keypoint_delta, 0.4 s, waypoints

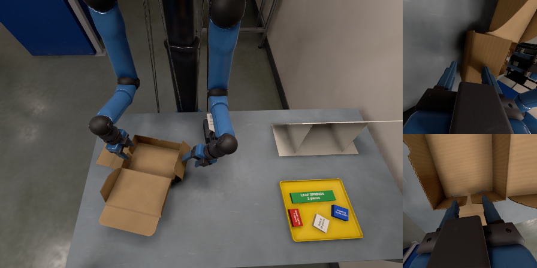R -331 806 326, 10 99 -3, -18 -1 -98, 56. L -34 784 270, -61 79 -2, -78 -60 16, 60. Base. Camera 894, 1 89 46, 100 -2 0

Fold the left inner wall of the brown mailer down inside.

R499513500503500505500499496 L448518508500497501491494503 B500499500
